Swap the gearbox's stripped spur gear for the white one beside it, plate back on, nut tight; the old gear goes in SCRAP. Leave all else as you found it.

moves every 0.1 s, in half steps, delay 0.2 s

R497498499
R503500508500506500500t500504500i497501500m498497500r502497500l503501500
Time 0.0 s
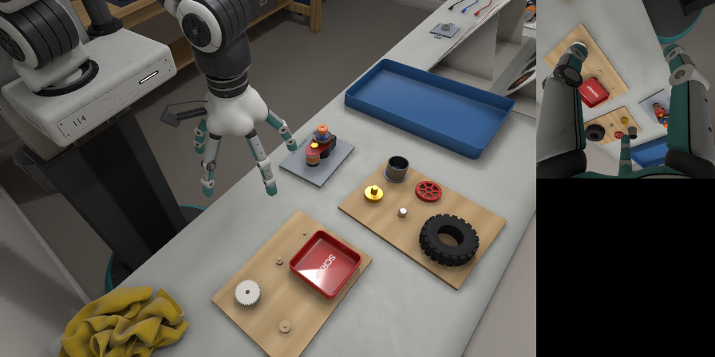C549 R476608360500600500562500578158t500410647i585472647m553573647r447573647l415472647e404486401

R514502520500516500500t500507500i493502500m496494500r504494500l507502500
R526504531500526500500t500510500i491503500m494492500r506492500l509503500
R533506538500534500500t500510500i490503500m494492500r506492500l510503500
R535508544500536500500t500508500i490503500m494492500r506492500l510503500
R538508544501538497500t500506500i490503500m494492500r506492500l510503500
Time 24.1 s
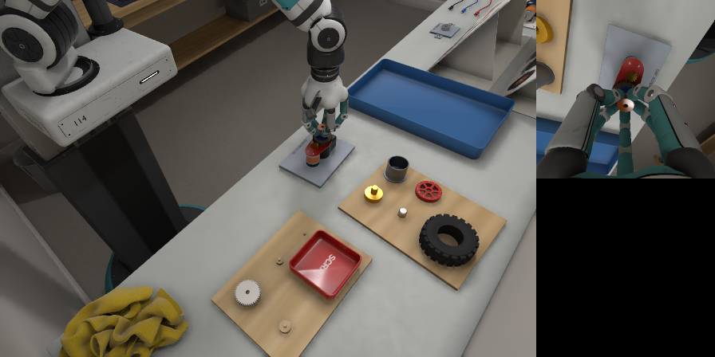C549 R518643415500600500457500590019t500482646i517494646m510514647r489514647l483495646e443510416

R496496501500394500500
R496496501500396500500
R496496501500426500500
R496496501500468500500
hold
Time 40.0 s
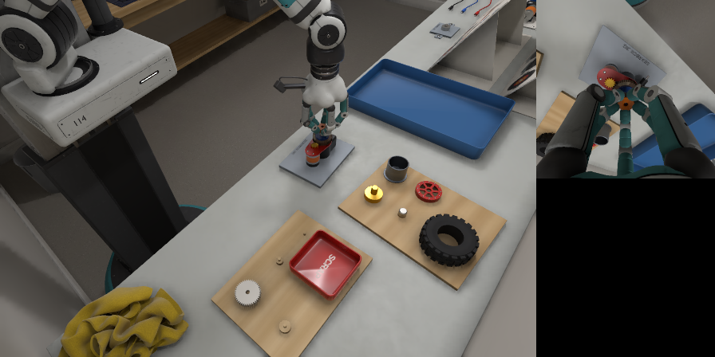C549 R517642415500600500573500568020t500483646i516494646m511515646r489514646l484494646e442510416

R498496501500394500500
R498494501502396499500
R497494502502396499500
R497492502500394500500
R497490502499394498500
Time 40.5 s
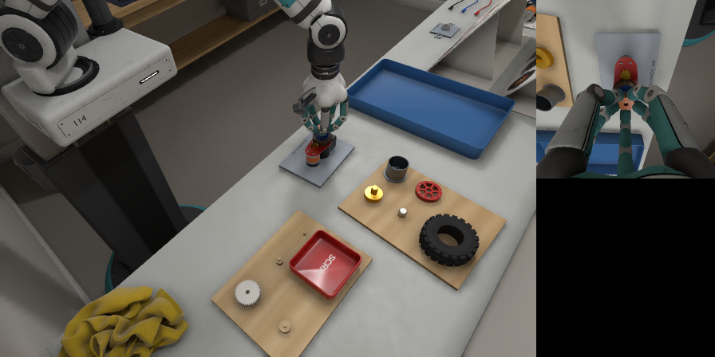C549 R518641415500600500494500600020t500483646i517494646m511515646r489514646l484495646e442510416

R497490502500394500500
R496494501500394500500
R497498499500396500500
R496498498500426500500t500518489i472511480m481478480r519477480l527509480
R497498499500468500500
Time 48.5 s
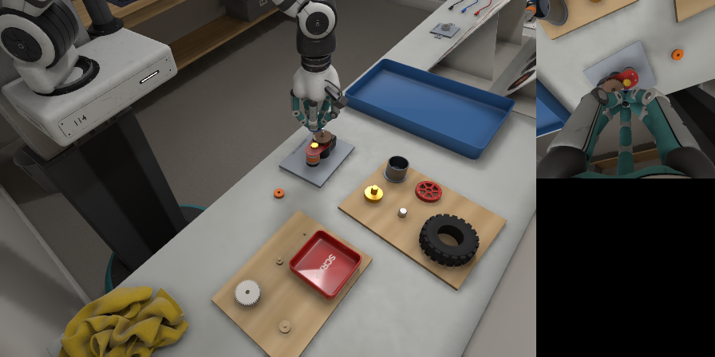C549 R509632406500600500413500549011t500487646i513496646m508511647r492511646l487496647e433501412

R421498421500506500500t500508496i489503494m492490493r507490494
R421500421500506500500t500509496l512504493
R423502419498506501500t500510495i488503493m492489492r508489493l513504492
R424518421499506503500r508489492
R430536427498506501500i487504493m491488492l514504492
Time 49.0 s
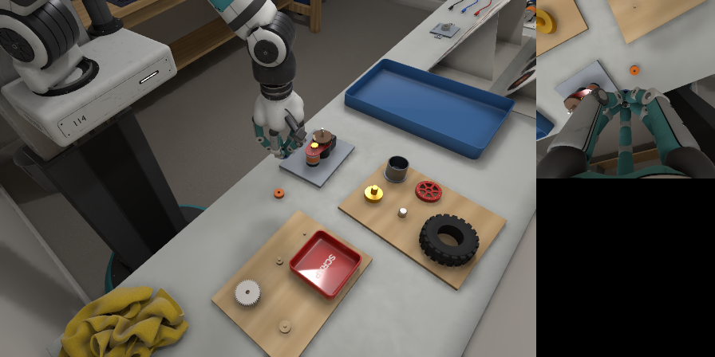C549 R489633384501600500416500554010t500487647i512496646m508511647r492511647l487496647e422494403

R440562441498506501500
R456582457500506500500
R472592473500506500500
R481588484498506501500
R490568492
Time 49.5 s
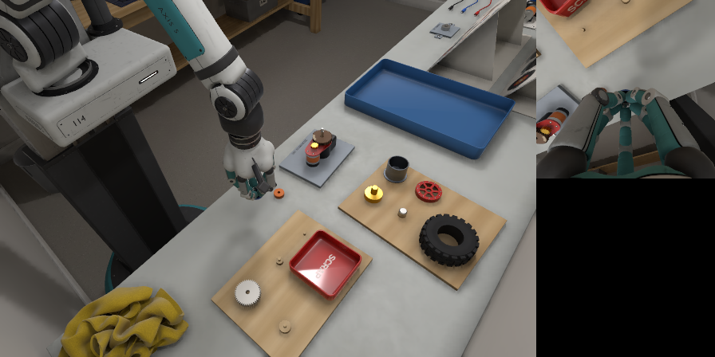C549 R476648370500600501419499558010t500487647i512496646m508511647r492511646l488496647e425498394

R494548499499502498500
R498530501
R497520499
R497508499
hold
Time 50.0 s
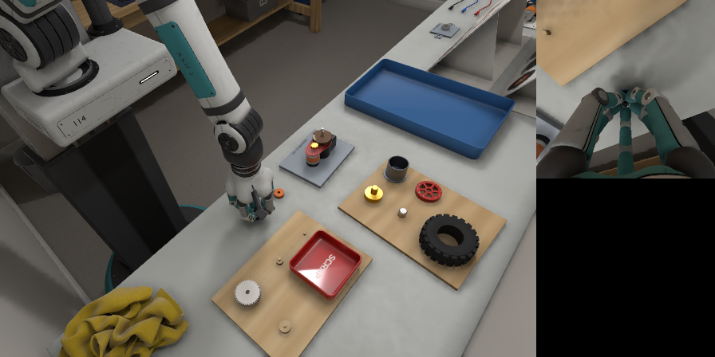C549 R475663369500600500420500560010t500487647i512496646m508511647r492511646l488496647e435509388

hold
Rt500507496i490503494m493491494r506491494l510503494
R498498501t500503499i497501498m498497498r502497498l504501498
Rt500499500i501500500m500501500r500501500l499500500
R497498499
Rt500499500m500501500r499500500l499500500
R497498499i501500500m501501500r499500500
R497496499t500497499i503499499m502502499r498502499l497499499
R497492499t500493499i507498499m504505499r496506499l494498499
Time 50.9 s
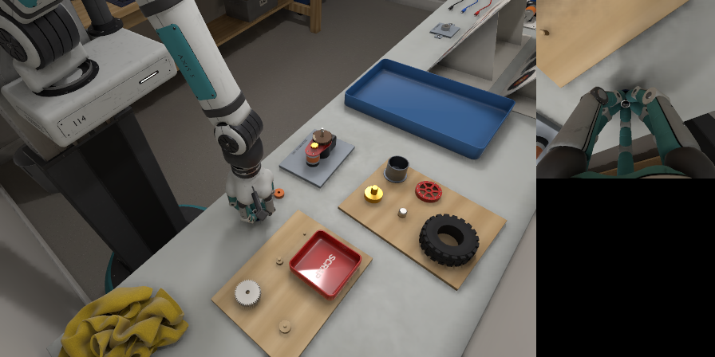C549 R475663369500600500420500560014t500485647i514496647m509513647r491512647l485496647e435509388

R497478499t500490500i509497500m506507500r495508500l491497500
R498462501t500490501i511496501m507509501r494509501l490496501
R501438504500496500500t500490501i511496501m507509501r494509501l489496501
R506418508500492500500t500490500i511496500m507509500r493509500l489496500
R516406520500490500500t500489500i511496500m507509500r493510500l489496500
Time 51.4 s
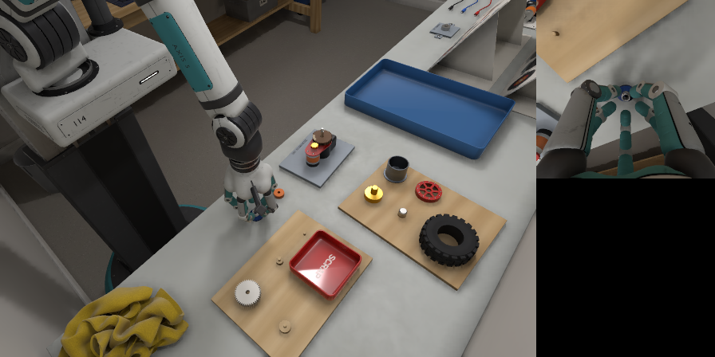C549 R475658369500600500420500560035t500474647i524492646m515520647r485521647l476492647e432506389

R528410534500488500500t500490500i510497500m506509500r494509500l490497500
R547430550500488500500
R561454565501488502500r498503500
R570478573501488502500
R572492577500490500500
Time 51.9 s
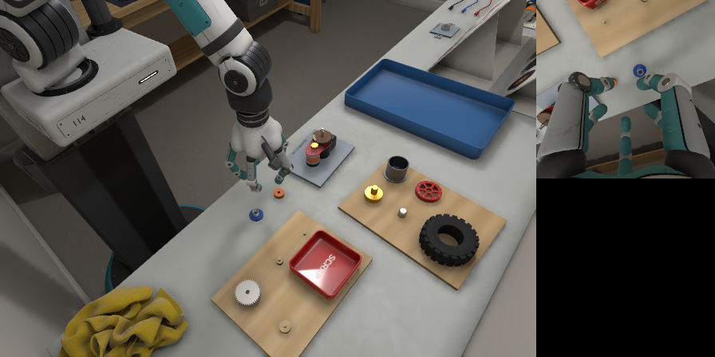C549 R485636380500600499414500551065t500459647i539487647m524533647r476533647l462488647e423495401

R570498578502490499500
R570498578502488499500
R570498578502488499500
R569498576502490499500
R561500567502490499500
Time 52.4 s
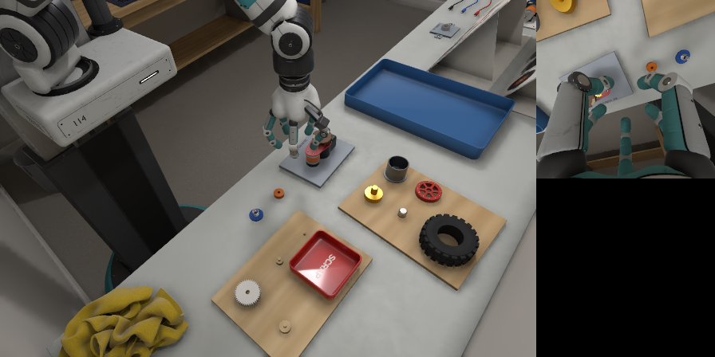C549 R503635399499600499409500542066t500459647i539487647m524533647r476533647l461487647e430499408

R550502555502492499500
R536504538502494499500
R519508524
R507506510501498497500
hold
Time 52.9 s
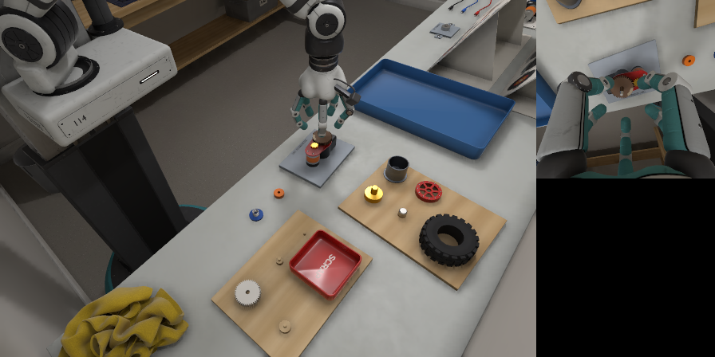C549 R517636415499600500406499535066t500459647i539487647m524533647r476533647l461487647e440507415

hold
R497496499500500500500
hold
hold
R497514499
R497532499
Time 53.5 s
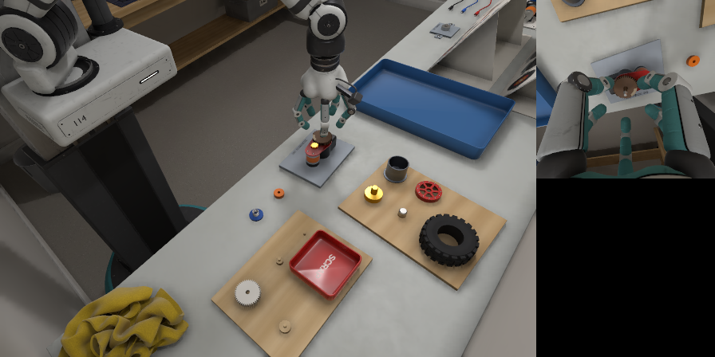C549 R518637415500600500406500535066t500459647i539487647m524533647r476533647l461487647e440507416

R497546499
R497550499
R497540499
R497526499
R496512501
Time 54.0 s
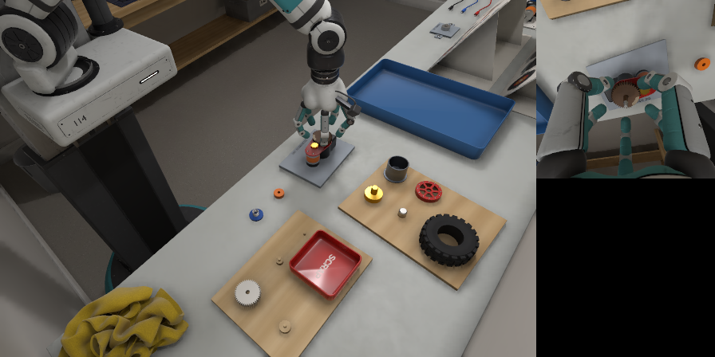C549 R518647415500600500406500535066t500459647i539487647m524533647r476533647l461487647e445513416

hold
hold
hold
Rt500505500i497501500m497496500r502497500l504501500
R497500499t500506500i495501500m497495500r503495500l505502500
Rt500506500m497495500l505502500
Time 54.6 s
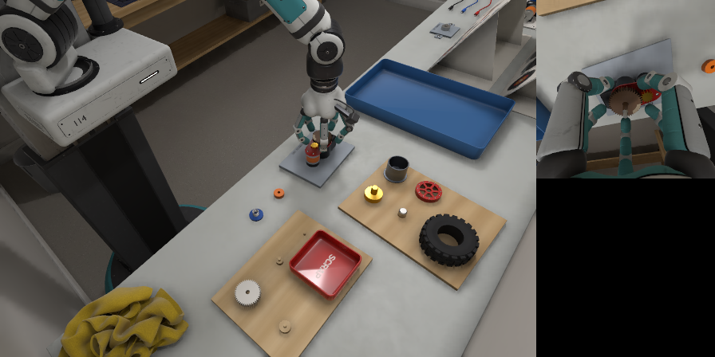C549 R517650415500600500406500535066t500459647i539487647m524533647r476533647l461487647e446514416

Rt500506500i495502500m496495500r503495500l505502500
Rt500506500i496502500m496495500r503495500l505502500
Rt500506500i496502500m496495500r503496500l505501500
Rt500501499i495502500m496495500r502498500l506501500
R497496499i495501500m499499499r501499499l501500499
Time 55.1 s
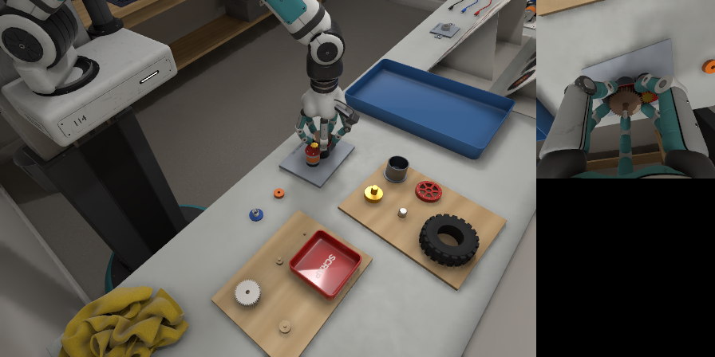C549 R518650415500600500406500535049t500468648i532490647m519525647r480527647l468490647e446514416

R497490499t500508497i495501498m496495497r504494497l506502497
R497480499t500513496i490503496m493490495r508489495l512504495
R497462499t500515495i485505493m490486493r511485493l517506493
R496448498r510485493
R497436488500504500500l516505493
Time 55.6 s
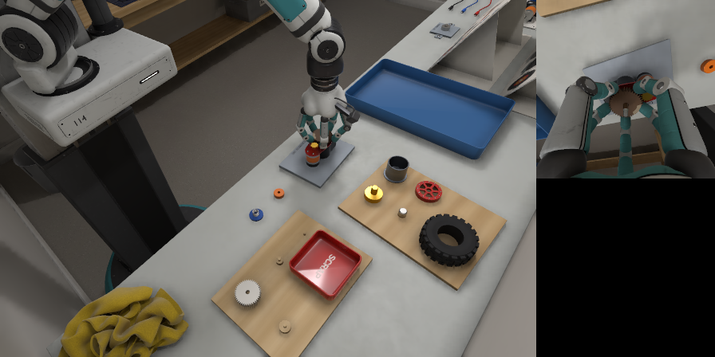C549 R518647415500600500406500535045t500469647i530490647m517524647r481526647l470491647e444512416

R496434469500510500500
R496454435500514500500
R494478402500518500500
R492494386500518500500
R491496385500518500500
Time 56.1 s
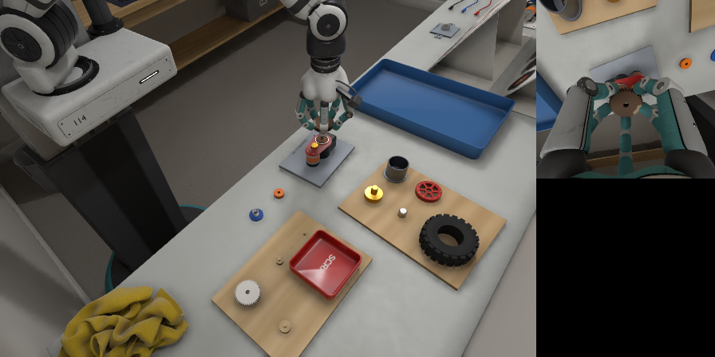C549 R517634408500600500409500541045t500470647i530491646m517523647r482526647l470491646e439506413

R491498388500520500500
R491498388498520501500
R492498386498520501500
R492498386500518500500
R491498385499518498500
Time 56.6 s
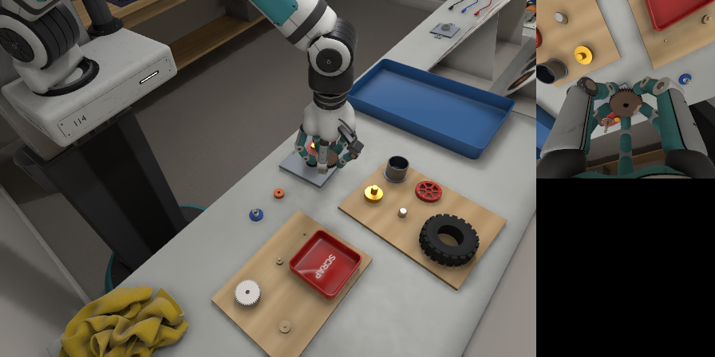C549 R516633375499600500418499558045t500470647i530491646m517523647r482526647l470491646e438509396

R491498385497520499500
R492498386497520499500
R491500392500518500500
R492512406500516500500
R493528427499514498500
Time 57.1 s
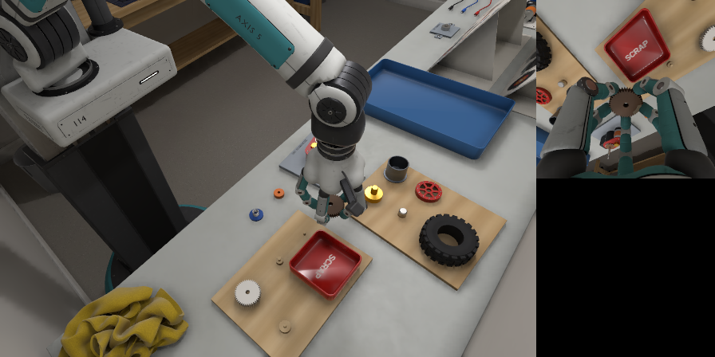C549 R515634344500600500430500571045t500470647i530491646m517523647r482526647l470491646e439516382

R497534456497512499500
R498528482
R496516498500504500500m490487493r508485494l516504494
hold
R497498499499500498500
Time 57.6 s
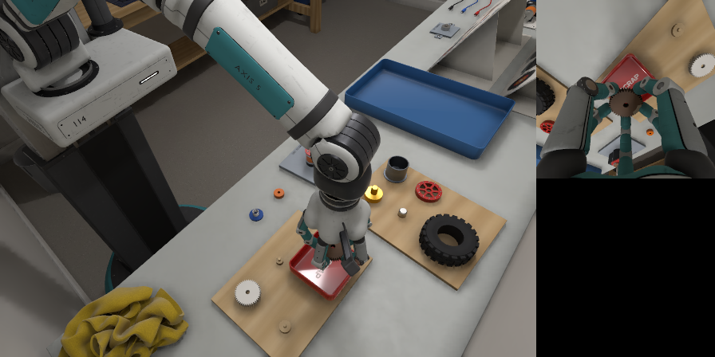C549 R514641331499600500437500578045t500470647i530491646m517523647r482526647l470491646e441524376

hold
hold
R492512506
R486528512
R482546517
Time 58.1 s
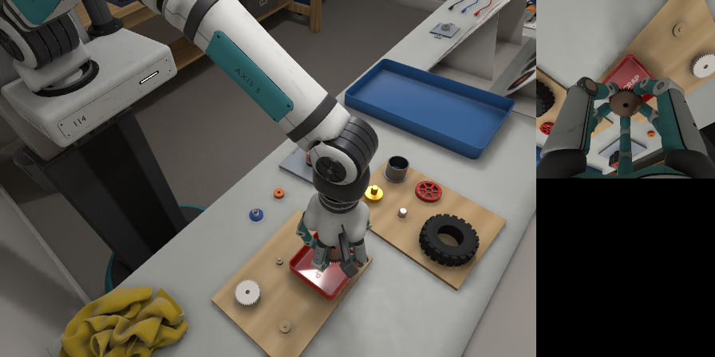C549 R514641331500600500438500578045t500470647i530491646m517524647r481526647l470491647e441524376

R484556516500498500500i486503494r510485493l516505493
R488558508
R494548502
R496534501
R498522501
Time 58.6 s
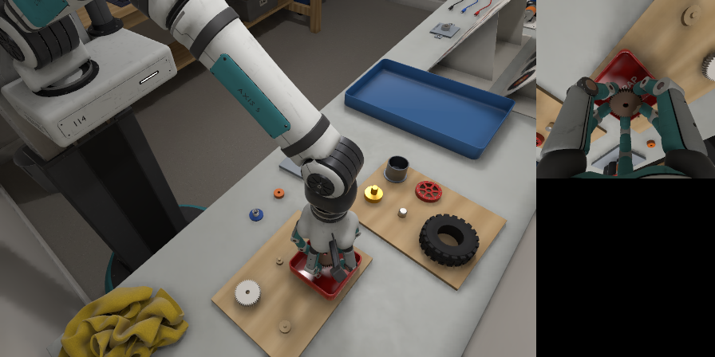C549 R511655334500600500437500578045t500470647i530491646m517524647r481526647l470491647e444529375

R498510501
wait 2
R497496499t500510496i489502496m493490495r507489495l512504495
Rt500503499i496501499m498496499r503496499l504501499
R497496499t500499500i501500500m500501500r500501500l499500500
hold
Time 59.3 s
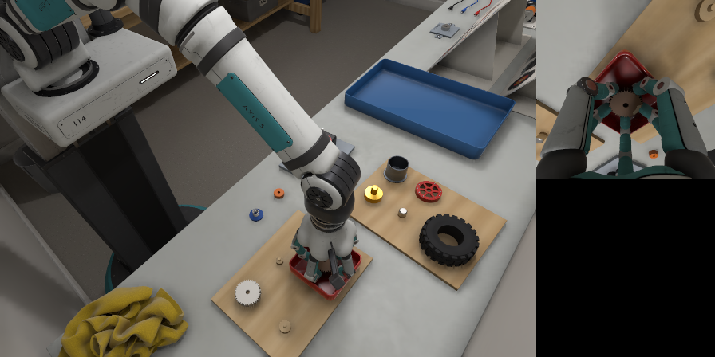C549 R511659334500600500437500578045t500470647i530491646m517524647r481526647l470491647e444531375

R497496499m500501500r499500500
Rt500499500i501500500r499500500l500500499
R497494499t500497500i503499500m502502500r498502500l498499500
R497490499t500494499i506498499m504505499r497504499l495498499
R496478501t500496499i504498500r498503499l496498500
R492464498m502503500r500501500l498499500
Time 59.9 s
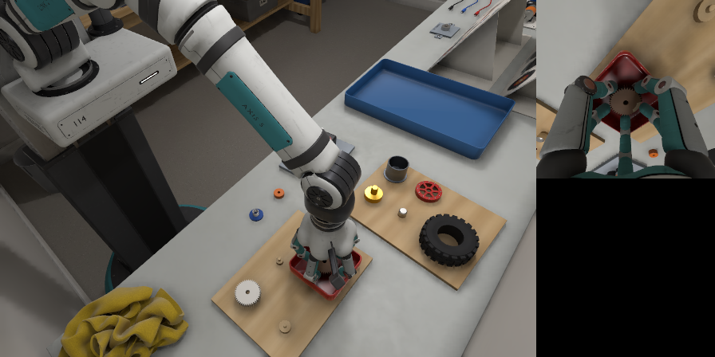C549 R511658334500600500437500578054t500465647i534490646m519527647r478529647l466490647e444530375

R473452489500502500500i499499501m501501500
R448450477500506500500t500501500r501499500l501500500
R421466467500506500500i499500500
R404486459500506500500
R396498458501508502500
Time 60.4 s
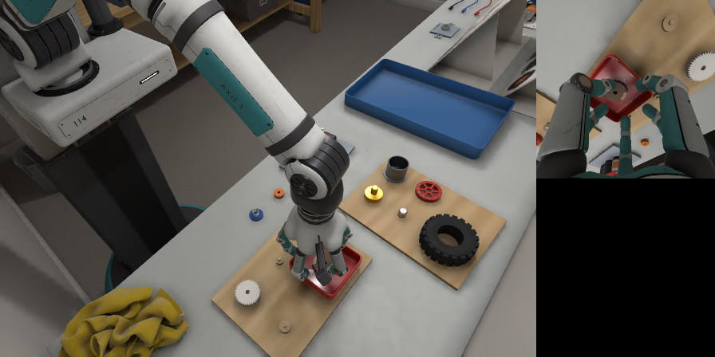C549 R502648329500600499439501580058t500463647i535488647m521530646r478530647l465489647e437520374

R398500458501508502500
R408500461500506500500
R422502468500504500500
R446508479500504500500
R469512487
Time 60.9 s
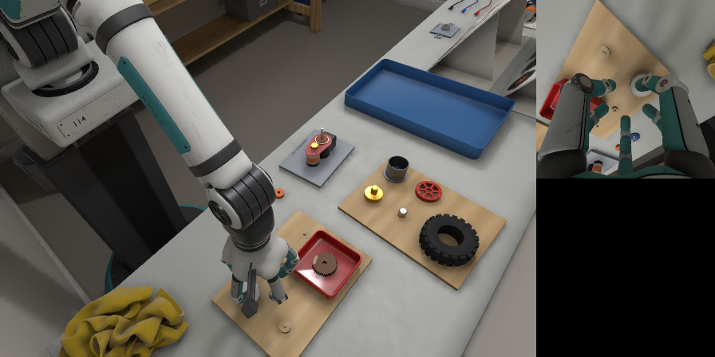C549 R477648319500600500444500583057t500464647i535488647m521530646r478530647l465489647e425513369

R487508495
R494502499
hold
hold
R494510509500502500500t500496500i503499500m502502500r498503500l497499500
R493524515500506500500t500495500i504499500m503503500l496499500
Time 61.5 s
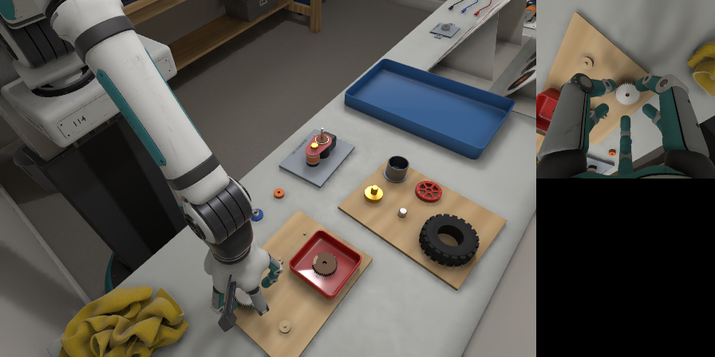C549 R473650317500600500445500584057t500464647i535488647m521530646r478530647l465489647e424513367

R495536513500508500500
R496540508500506500500
R495534503500504500500
R498522501
R498510501
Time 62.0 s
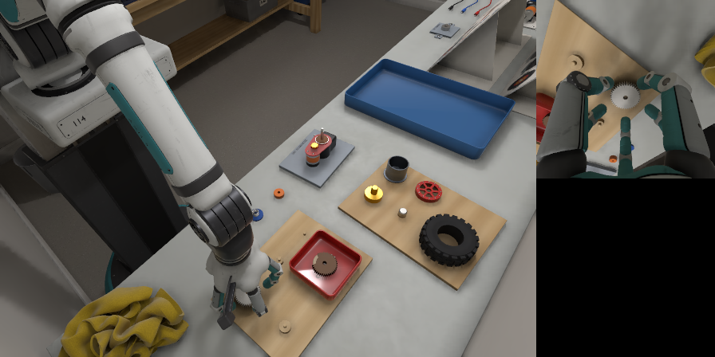C549 R472659319500600500449500586065t500459647i539487647m524533646r476533647l461488647e427517365

hold
R497498499
hold
Rt500502500i498501500m499499500r502498500l502500500
R498500501t500505500i495502500m497496500r503495500l505501500
Rt500505500r503495500
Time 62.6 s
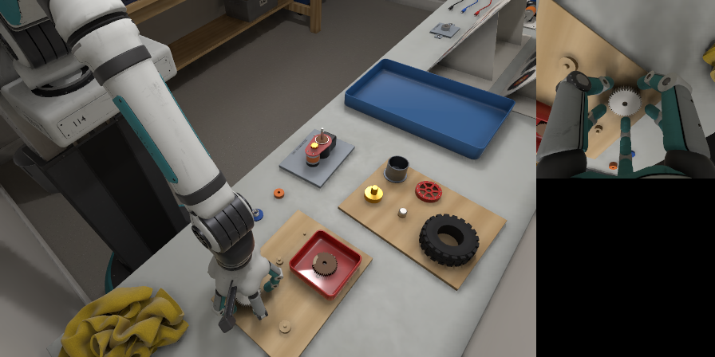C549 R472661319500600500450500586065t500459647i539487647m524533646r477532647l462488647e427518365

Rt500505500i495501500m497496500r503495500l505502500
Rt500505500i495501500m497496500r504495500l505502500
R497500499t500505500i495502500m497496500r504496500l505502500
Rt500505500i495502500m497496500r504495500l505502500
Rt500500499i500500499m497496500r500499499l501500500
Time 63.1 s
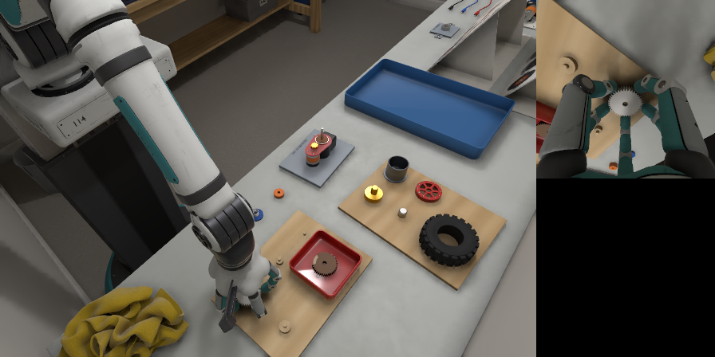C549 R472661319500600500450500586050t500467647i532490647m520527647r481526647l469490647e427519365

R498496501t500504498i495501498m497497498r504494497l505501498
R498488501t500508497i489503496m494492496r508489495l511503496
R498474501t500512496i484505494m491488494r511486493l516506493
R498450501500494500500t500512496m491488494r511486493
R502428506500490500500
R507410517500486500500i485505494
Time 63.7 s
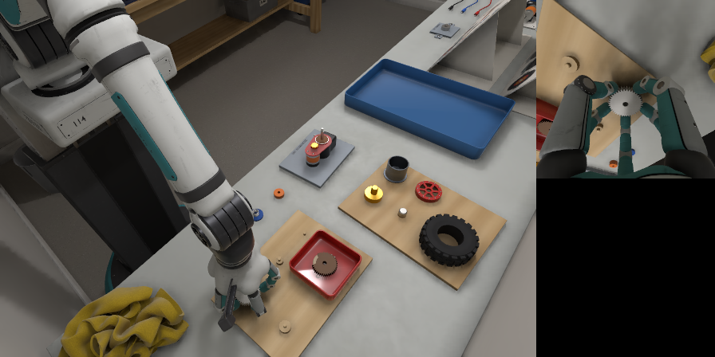C549 R472657320500600500449500586047t500468646i530490646m519525646r482525647l470490647e426515366

R513406533500484500500
R525418553500482500500
R534436574501482502500
R540462587501482502500
R542482593502484499500
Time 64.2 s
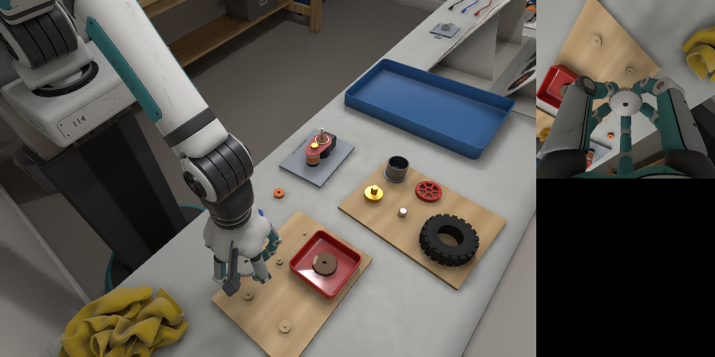C549 R477636328500600499437500578047t500468646i530490646m519525646r482525647l470491647e421502379

R544494596502484499500
R544498596502482499500
R544498596500482500500
R544498596500484500500
R544498596502484499500i485506494r509485493l515504494
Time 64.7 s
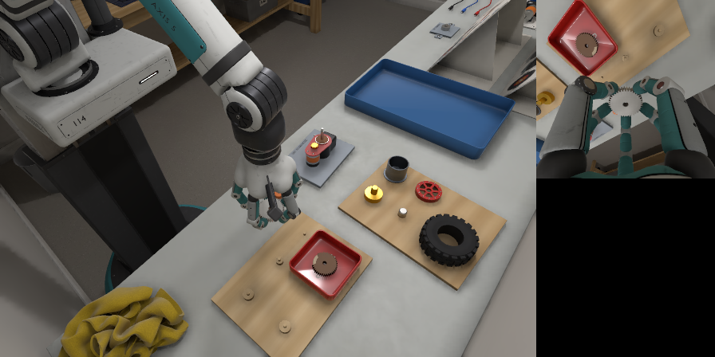C549 R489633354500600500426500567047t500468646i530490646m519525646r482525647l470491647e425499391

R544498596502482499500
R544498596502482499500
R544498596502482499500
R543498594502484499500
R543498594502484499500
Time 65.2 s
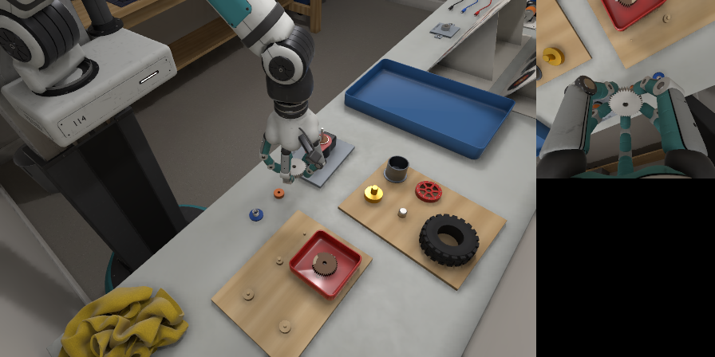C549 R500632377500600499417500556047t500468647i530491646m518525646r482525647l470490647e429500400

R544498596502482499500
R543498594500482500500
R536498584500486500500
R530500569502488499500i485504494r511486493
R521500549502490499500
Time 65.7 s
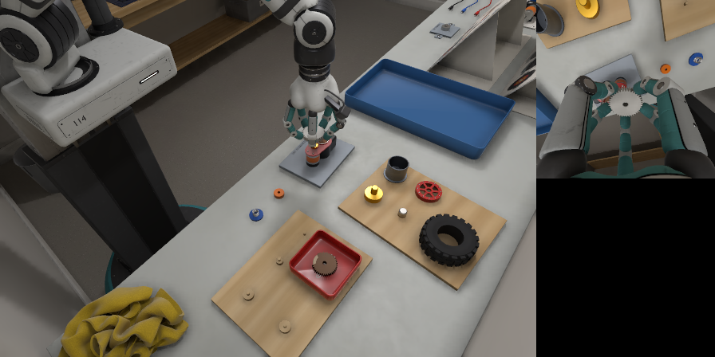C549 R512632403500600499409500541047t500468647i530491646m518525646r482525647l470490647e435503411

R512502531
R503500515502498499500
R501498504
Rr510486493l515506494
hold
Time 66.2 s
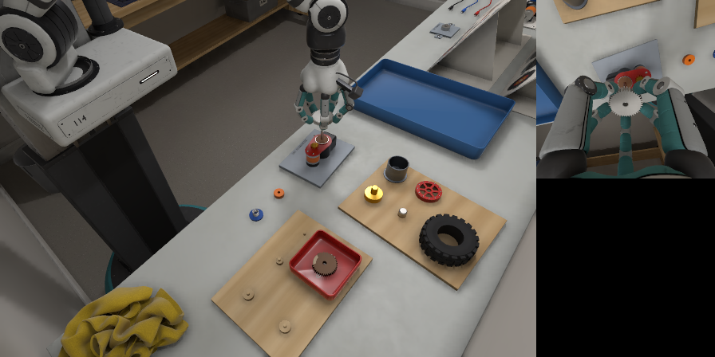C549 R517633415500600500406500535047t500468647i530490646m518525646r482525647l470490647e438506416

R497500499
R497510499
R496522501
R496530501
R497532499
R497526499
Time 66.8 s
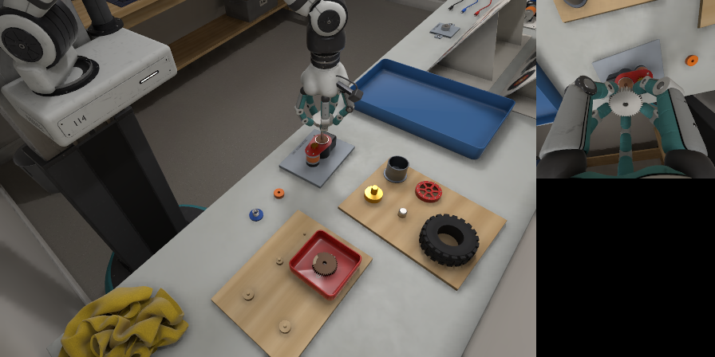C549 R517637415500600500406500535047t500469647i530490646m519525646r482525647l470491647e440508416

R496520498
R497524499
R497530499
R496530501
R497522499l515504493
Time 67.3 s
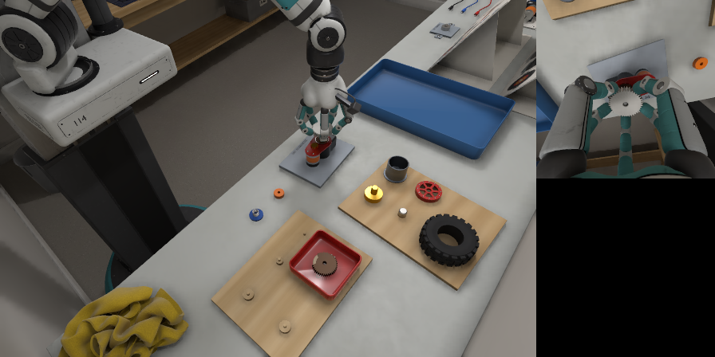C549 R517645415500600500406500535047t500469647i530490646m519525646r482525647l470491647e444512416

R497516499
R497512499
R497506499
hold
hold
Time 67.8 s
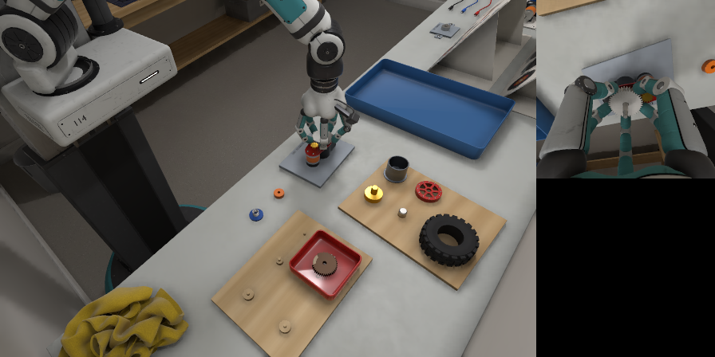C549 R518650415500600500406500535047t500469646i530490646m519525646r482525647l471490646e446514416

Rt500508497i489504496m493491496r507489495l511504496
R497498499t500503499i496501499m498497499r503496499l504501499
Rt500499500i500499500m500501500r500501500l499500500
Ri501500500
Rt500499500m501500500r500500499
R497498499t500499500i501500500m501500500r499500500l499500500
R496496501t500497500i503499500m502502500r498502500l497499500
R497490499t500496500i504498500m503504500r497504500l496498500
R497476499m502503500
R496460498i501499500l498499500
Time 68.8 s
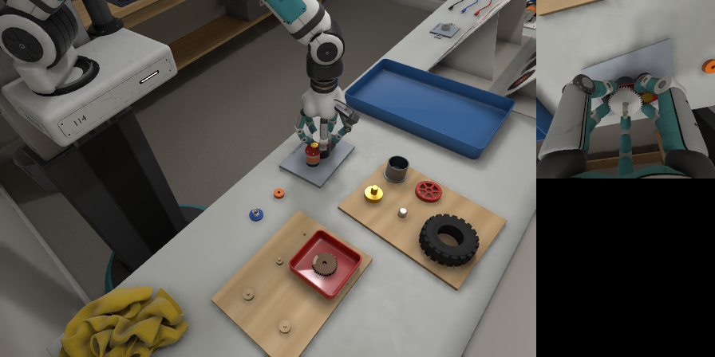C549 R517649415500600500406500535055t500464647i534489647m521529647r479528647l466489647e446514416

R490436492500502500500
R480422482500504500500
R455440456500508500500
R432472430500512500500
R422492418500512500500
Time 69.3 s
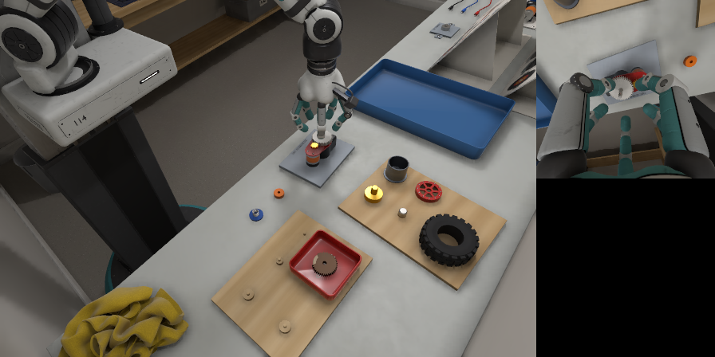C549 R513635410500600500407500538059t500462647i535488647m522530647r478531647l464488647e436504414

R420496419498512501500
R420498419498512501500
R420498419501512502500
R420500419501512502500
R422504418498512501500
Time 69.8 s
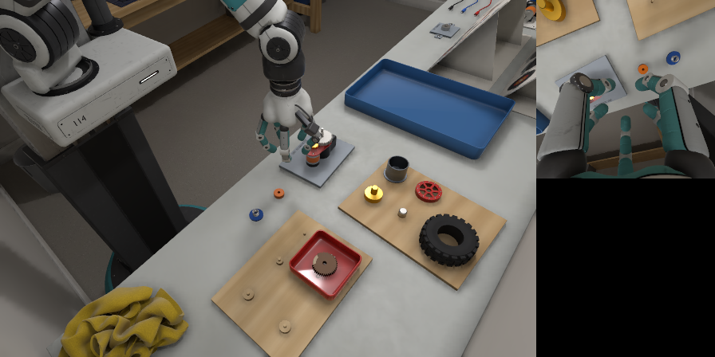C549 R493634388500600501412500548059t500462647i535488647m522530647r478531647l464488647e425496404

R426524424498512501500
R436546435498512501500
R455566456498510501500
R474572476498508501500
R487558492500506500500
